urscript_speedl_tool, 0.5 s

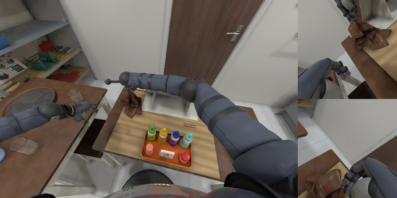R -133 542 516, 0 100 0, -8 0 100, 0, tips 15 47 121, 21 58 126, 4 53 123, -12 52 122, -28 54 110. L -338 553 325, 0 100 0, -30 0 -95, 59, tips 15 -10 125, 24 -84 125, 7 -84 126, -10 -40 66, -22 -39 60. Base. Camera 704, 0 77 64, 100 0 0

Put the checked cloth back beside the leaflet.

speedl(in_tool([-0.033, -0.027, 0.128, 0.00, 0.00, 0.00]), a=5) # right
rq_move(255) # right
set_thumb([0.000, 0.000, 0.000]) # right
set_index([0.000, 0.000, 0.000]) # right
set_middle([0.000, 0.000, 0.000]) # right
set_ring([0.000, 0.000, 0.000]) # right
set_little([0.000, 0.000, 0.000]) # right
speedl(in_tool([0.000, 0.000, 0.000, 0.00, 0.00, 0.00]), a=5) # left
rq_move(97) # left
set_thumb([0.000, 0.000, 0.000]) # left
set_index([0.000, 0.000, 0.000]) # left
set_middle([0.000, 0.000, 0.000]) # left
set_ring([0.000, 0.000, 0.000]) # left
set_little([0.000, 0.000, 0.000]) # left
set_base([0.000, 0.000, 0.000])
